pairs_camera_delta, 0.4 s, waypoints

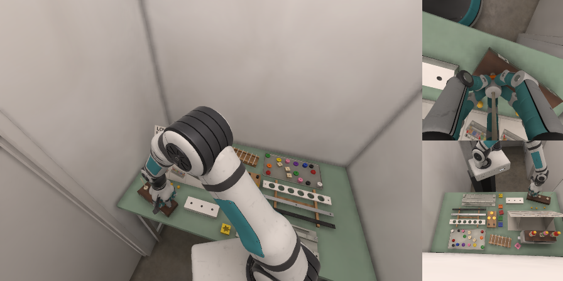R -217 288 830, 0 69 72, -59 -58 56, 20, tips 0 -18 146, 18 -6 146, 11 15 146, -10 14 147, -16 -5 146. Base. Camera 877, 0 -70 -72

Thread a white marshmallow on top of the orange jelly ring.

position x=+0 y=+0 z=+0 rotation rx=+0.1 ry=+0.0 rz=+0.0 grip=+2 thumb thumb_x=+0 thumb_y=-1 thumb_z=+0 index index_x=+1 index_y=+0 index_z=+1 middle middle_x=+0 middle_y=+1 middle_z=+0 ring ring_x=+0 ring_y=+1 ring_z=+0 little little_x=-1 little_y=+0 little_z=+0 | base forward=+0 left=+0 turn_left=+0.0
